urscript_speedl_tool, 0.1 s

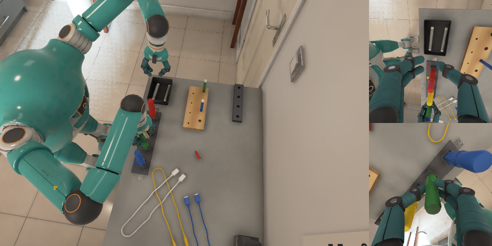R -144 830 369, 0 100 0, -81 0 -59, 15, tips 0 -16 144, 12 15 145, -12 17 146. L -108 754 632, -13 99 2, 98 13 -15, 25, tips 0 22 145, 12 -20 146, -12 -21 146. Base. Camera 948, 1 89 47, 100 -2 0

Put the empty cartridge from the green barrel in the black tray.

speedl(in_tool([0.002, -0.004, -0.049, 0.00, -0.01, -0.26]), a=5) # right
rq_move(255) # right
set_thumb([0.000, 0.000, 0.000]) # right
set_index([0.000, 0.000, 0.000]) # right
set_middle([0.000, 0.000, 0.000]) # right
speedl(in_tool([0.000, 0.000, 0.000, 0.00, 0.00, 0.00]), a=5) # left
rq_move(206) # left
set_thumb([0.000, 0.000, 0.000]) # left
set_index([0.000, 0.000, 0.000]) # left
set_middle([0.000, 0.000, 0.000]) # left
set_base([0.000, 0.000, 0.00])
